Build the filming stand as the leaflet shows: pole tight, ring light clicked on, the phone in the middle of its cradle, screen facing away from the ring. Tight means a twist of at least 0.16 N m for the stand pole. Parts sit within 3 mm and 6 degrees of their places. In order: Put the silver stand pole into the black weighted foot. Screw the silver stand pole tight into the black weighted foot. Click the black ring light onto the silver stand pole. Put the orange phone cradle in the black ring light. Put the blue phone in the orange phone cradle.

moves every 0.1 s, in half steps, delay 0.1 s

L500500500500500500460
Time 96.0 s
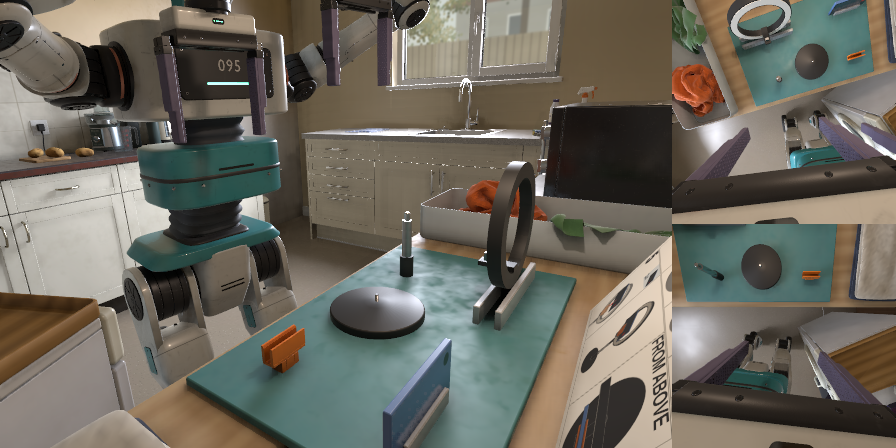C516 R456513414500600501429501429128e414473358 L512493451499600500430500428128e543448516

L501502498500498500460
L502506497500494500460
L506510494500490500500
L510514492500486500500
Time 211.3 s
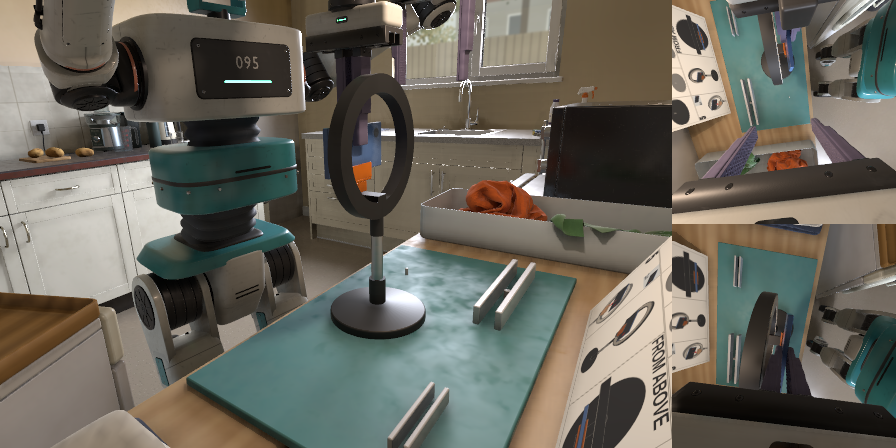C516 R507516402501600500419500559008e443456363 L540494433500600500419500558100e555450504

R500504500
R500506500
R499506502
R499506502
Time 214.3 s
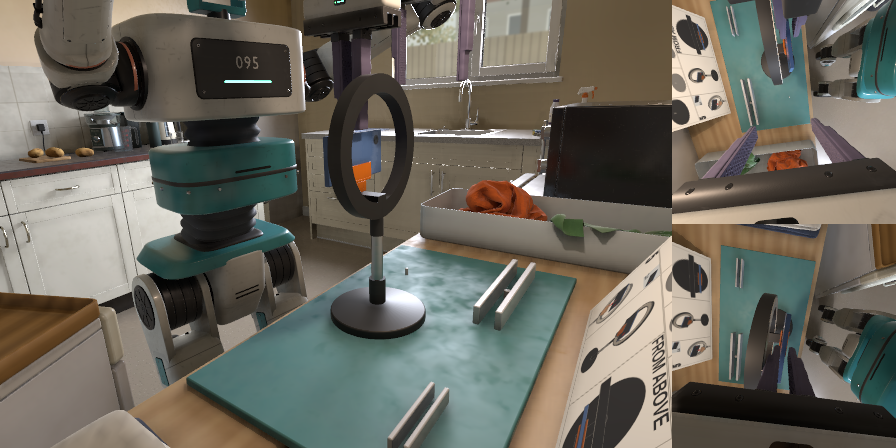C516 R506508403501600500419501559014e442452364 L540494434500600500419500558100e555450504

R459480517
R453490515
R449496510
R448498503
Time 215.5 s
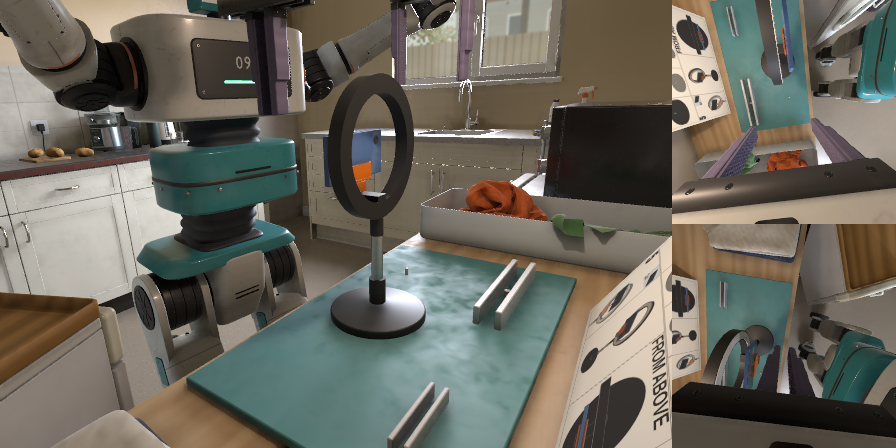C516 R477504394501600500419501559014e416454351 L540494433500600500419500558100e555450504

R465500469
R468500475e462504493
R475500480
R480500483
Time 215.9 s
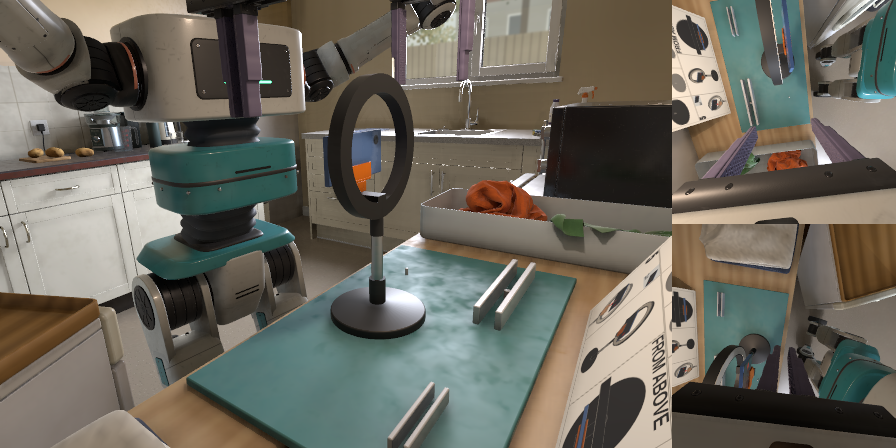C516 R470504388501600500419501559014e407455349 L540493433500600500419500558100e555450504

R484502488
R491502492
R496500495
hold
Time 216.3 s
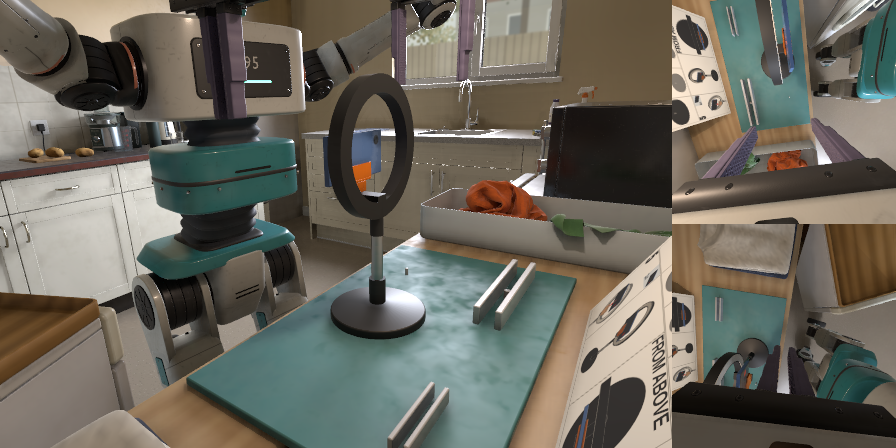C516 R467504386501600500419501559014e404457349 L540494433500600500419500558100e555450504

R500500500
hold
R500500500500500500540
R500500500500500500540
R500500500500500500540
R500500500500500500540
R500500500500500500540
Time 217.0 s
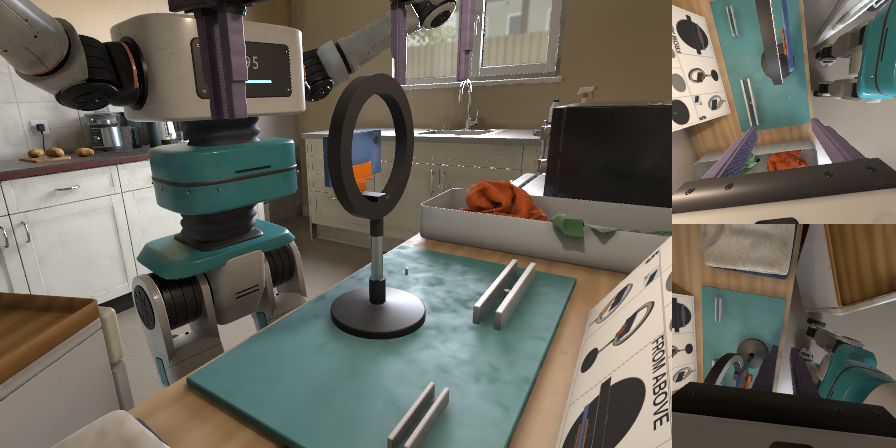C516 R467504386501600500419501559044e404457349 L540494433500600500419500558100e555450504

R500500500500500500540
R500500500500500500540
R500500500500500500540
R500500500500500500531
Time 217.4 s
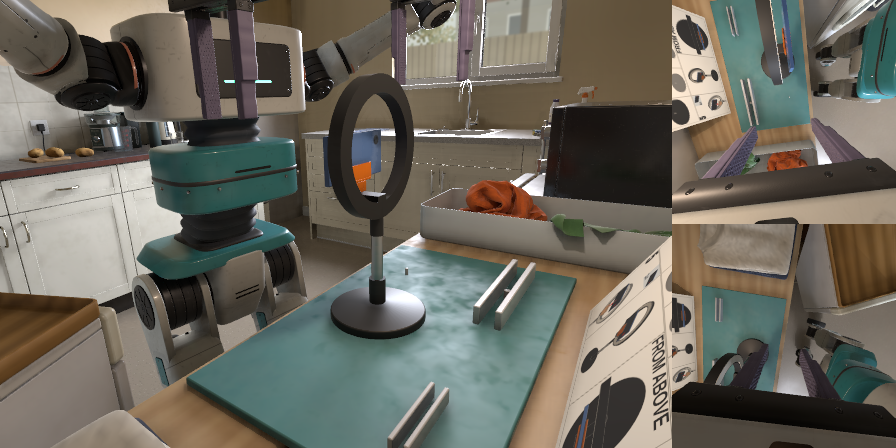C516 R467504386501600500419501559080e404457349 L540494433500600500419500558100e555450504

hold
hold
hold
hold
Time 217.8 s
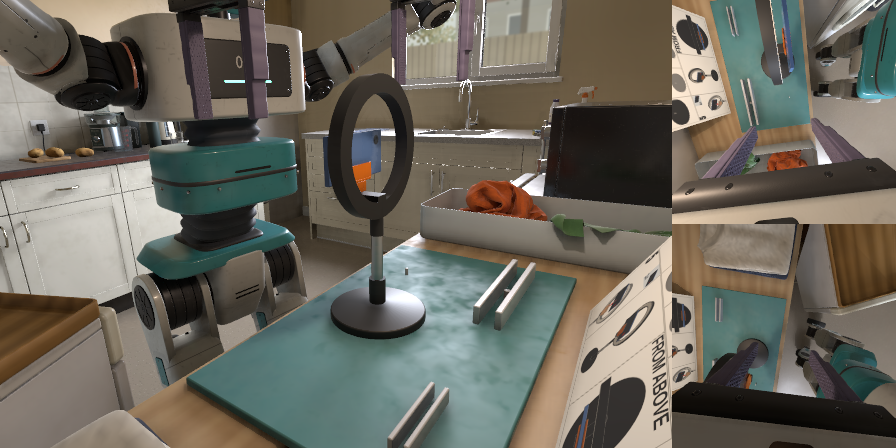C516 R467504386501600500419501559100e404457349 L540494433500600500419500558100e555450504

hold
hold
hold
hold
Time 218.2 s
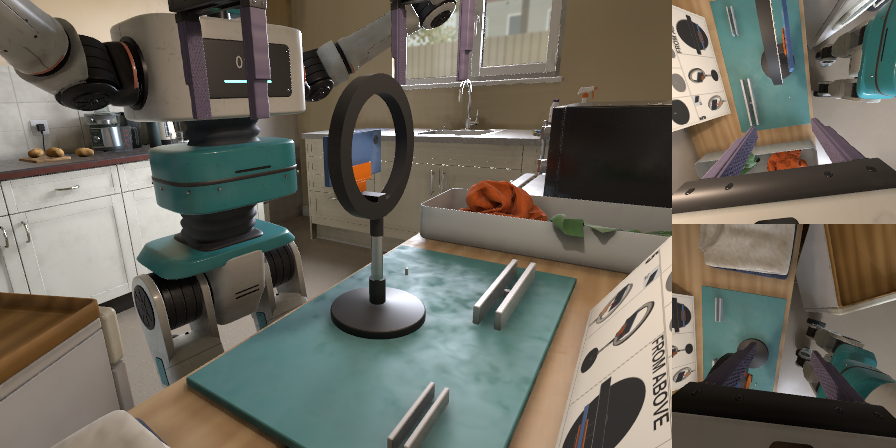C516 R467504386501600500419501559100e404457349 L540494433500600500419500558100e555450504

hold
hold
hold
hold
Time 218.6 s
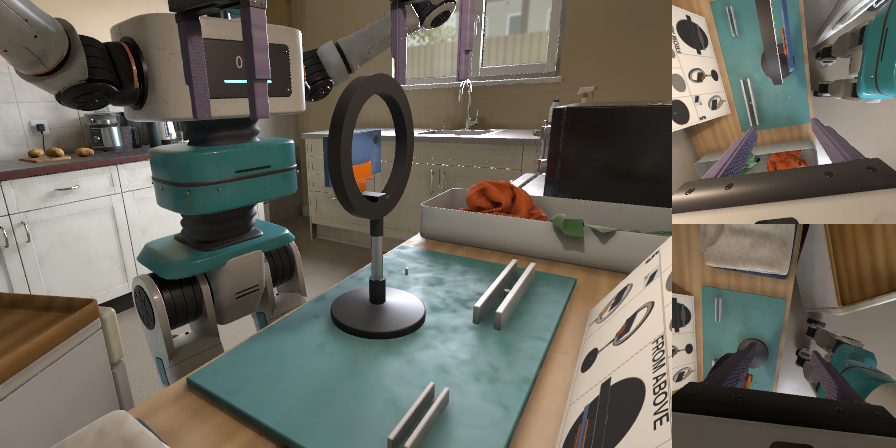C516 R467504386501600500419501559100e404457349 L540494433500600500419500558100e555450504

done
